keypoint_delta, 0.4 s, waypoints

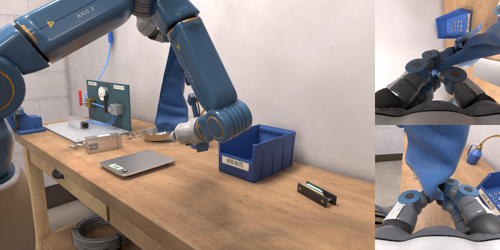R -9 210 779, -41 37 83, 89 -1 45, 0, tips 0 -8 112, 16 8 114, -16 8 114. L -34 -45 855, 66 60 44, -49 80 -36, 0, tips 0 2 114, 21 -4 117, -22 0 115. Camera 385, 0 23 97, 100 0 0

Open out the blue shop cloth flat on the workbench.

R488509498499486506507486509t500493502i500506501m501506502 L507506498506494502509486504t500487489i494512492m507507495
